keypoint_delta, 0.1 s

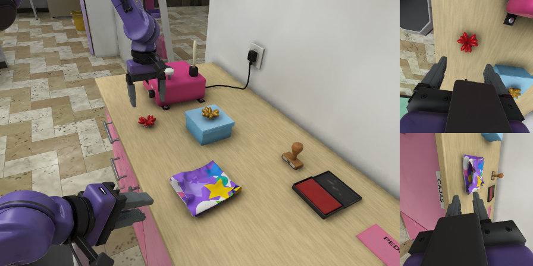R -88 428 314, 59 55 59, 40 -84 38, 28. L -134 407 696, 2 100 -5, 89 0 45, 80. Camera 517, 4 60 80, 100 -7 0

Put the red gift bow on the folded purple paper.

R501500500499501500499501500 L493522508495501510494500511
